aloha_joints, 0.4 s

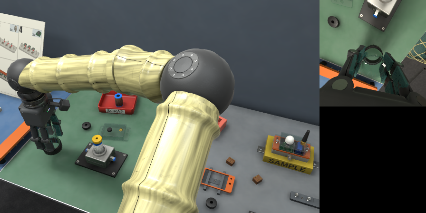R joints 113 18 63 97 -69 -69 -16, 730 66 913, 0 0 -100, -100 7 0, 47. Torso joints 573. Camera 156 -339 1613, 72 9 -68, 12 -99 -1
[1.967, 0.312, 1.104, 1.688, -1.211, -1.209, -0.285, 0.42, 0.573]

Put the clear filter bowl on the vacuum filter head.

[1.990, 0.362, 1.217, 1.679, -1.190, -1.341, -0.901, 0.33, 0.574]
